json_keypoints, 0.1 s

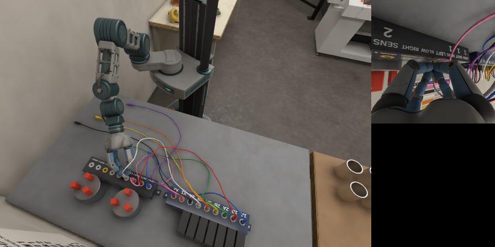R 643 317 80, 46 67 -58, -34 73 59, 8, tips 0 -12 158, 13 0 158, 0 14 158, -14 0 158. Base. Camera 672 662 806, -42 -36 -83, -67 74 2
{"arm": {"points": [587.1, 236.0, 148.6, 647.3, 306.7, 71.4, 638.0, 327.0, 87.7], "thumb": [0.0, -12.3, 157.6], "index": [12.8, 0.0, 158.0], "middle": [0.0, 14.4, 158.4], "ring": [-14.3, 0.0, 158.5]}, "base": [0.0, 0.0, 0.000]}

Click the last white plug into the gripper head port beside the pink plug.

{"arm": {"points": [587.2, 235.9, 147.4, 646.0, 309.4, 72.2, 639.3, 324.1, 84.0], "index": [12.0, 0.0, 157.5], "middle": [0.0, -13.6, 140.4], "ring": [14.7, 0.0, 139.4]}, "base": [-0.1, 0.0, 0.000]}
